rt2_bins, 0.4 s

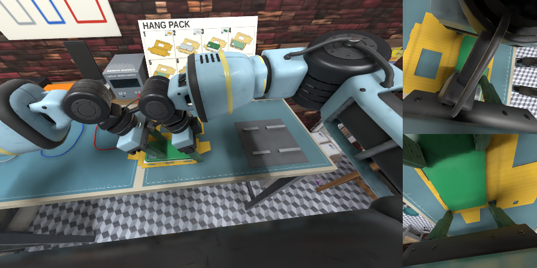R 445 -23 15, -1 -37 -93, 100 -1 -1, 82. L 447 92 28, 0 -47 -88, -100 0 0, 50. Base. Head -6 52. Camera 208 -8 383, 61 -6 -79, -11 -99 0

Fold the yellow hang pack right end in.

0 128 129 130 122 127 129 70 128 128 128 128 128 128 138 128 128 128 128 128
